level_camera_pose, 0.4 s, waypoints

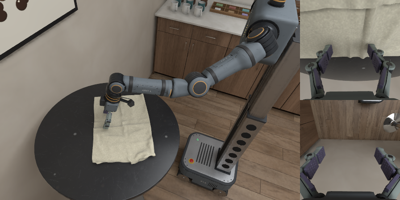R 370 490 1385, 0 100 0, -38 0 -93, 106. L -163 800 623, -28 96 -4, 14 0 -99, 79. Camera 1908, 4 73 69, 100 -5 0
R593622596500600500462500407106 L459700406472596496514500401079

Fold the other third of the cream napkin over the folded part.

R593623597500600500462500407106 L445695441457590495512500401033
